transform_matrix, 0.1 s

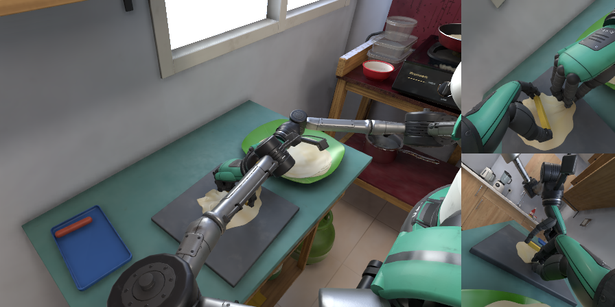R 472 -46 34, 0 61 -79, 0 79 61, 0, tips 15 40 124, 21 53 126, 4 52 125, -13 47 121, -28 49 109. L 482 22 50, 1 0 -100, -100 1 -1, 77, tips 15 0 124, 24 -92 125, 6 -92 125, -10 -42 58, -22 -42 52. Base. Camera 150 411 611, 51 -57 -65, -74 -67 0
right matrix: -1.000 0.002 0.000 0.472 0.002 0.789 0.614 -0.046 0.001 0.614 -0.789 0.034; gripper: 0.000; thumb: 0.015 0.040 0.124; index: 0.021 0.053 0.126; middle: 0.004 0.052 0.125; ring: -0.013 0.047 0.121; little: -0.028 0.049 0.109
left matrix: -0.005 -1.000 0.012 0.482 -1.000 0.005 -0.002 0.022 0.002 -0.012 -1.000 0.050; gripper: 0.077; thumb: 0.015 0.000 0.124; index: 0.024 -0.092 0.125; middle: 0.006 -0.092 0.125; ring: -0.010 -0.042 0.058; little: -0.022 -0.042 0.052
base: 0.000 0.000 0.000

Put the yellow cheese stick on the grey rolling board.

right matrix: -1.000 0.002 0.001 0.471 0.002 0.789 0.614 -0.046 0.000 0.614 -0.789 0.034; thumb: 0.016 0.048 0.122; index: 0.021 0.047 0.124; middle: 0.004 0.051 0.125; ring: -0.012 0.047 0.121
left matrix: -0.006 -1.000 0.011 0.480 -1.000 0.006 -0.003 0.015 0.003 -0.011 -1.000 0.040; gripper: 0.062; thumb: 0.015 -0.008 0.125; index: 0.023 -0.088 0.126; middle: 0.006 -0.089 0.125; ring: -0.010 -0.041 0.059
